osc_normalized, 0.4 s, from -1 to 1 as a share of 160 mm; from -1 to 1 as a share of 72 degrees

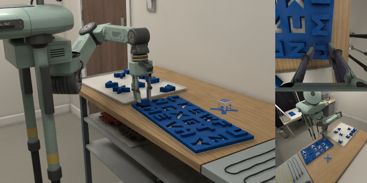R 500 -143 57, -1 -13 -99, -100 8 0, 40. Base. Camera -225 -1324 517, 49 82 -30, 86 -52 -2

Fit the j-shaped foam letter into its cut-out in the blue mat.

[-0.003, 0.006, -0.031, 0.000, 0.000, 0.000, 0.36, 0.000, 0.000, 0.000]
